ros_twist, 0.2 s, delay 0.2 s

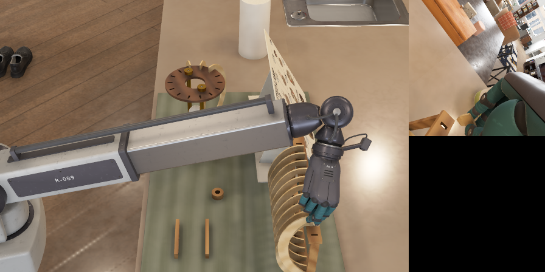R 730 -312 1215, -26 8 -96, -27 -96 0, 0, tips 15 41 122, 23 58 122, 6 54 123, -8 28 65, -17 31 57. Base. Camera 277 -1150 2233, 19 74 -65, 97 -26 -1

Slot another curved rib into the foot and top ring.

twist: {linear: {x: -0.054, y: 0.017, z: 0.013}, angular: {x: 0.00, y: 0.00, z: 0.00}}
gripper: {position: 0.000}
thumb: {thumb_x: 0.000, thumb_y: 0.000, thumb_z: 0.000}
index: {index_x: 0.000, index_y: 0.000, index_z: 0.000}
middle: {middle_x: 0.000, middle_y: 0.000, middle_z: 0.000}
ring: {ring_x: 0.000, ring_y: 0.000, ring_z: 0.000}
little: {little_x: 0.000, little_y: 0.000, little_z: 0.000}
cmd_vel: {linear: {x: 0.000, y: 0.000}, angular: {z: 0.00}}
